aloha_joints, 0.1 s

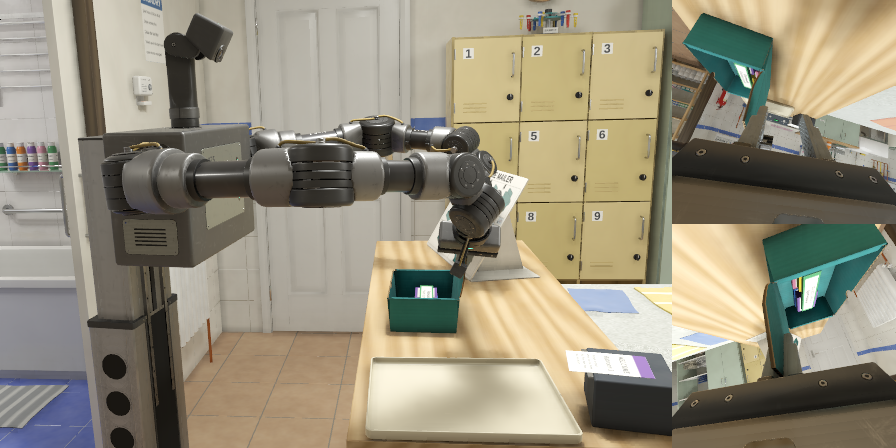R joints 94 17 -100 59 -47 46 59, 651 -30 149, -12 76 -64, -99 -7 9, 2. L joints 98 30 -108 52 -51 58 49, 682 212 158, -1 -77 -64, 99 7 -10, 45. Torso joints 754. Base. Camera 664 -1234 472, -22 96 -20, 98 22 -3
[1.707, 0.523, -1.887, 0.906, -0.888, 1.015, 0.858, 0.41, 1.644, 0.300, -1.739, 1.031, -0.828, 0.806, 1.024, 0.02, 0.754, 0.000, 0.000, 0.000]

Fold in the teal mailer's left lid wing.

[1.683, 0.608, -1.782, 1.080, -0.910, 0.889, 0.899, 0.41, 1.646, 0.300, -1.740, 1.033, -0.830, 0.807, 1.024, 0.00, 0.754, 0.000, 0.000, 0.000]
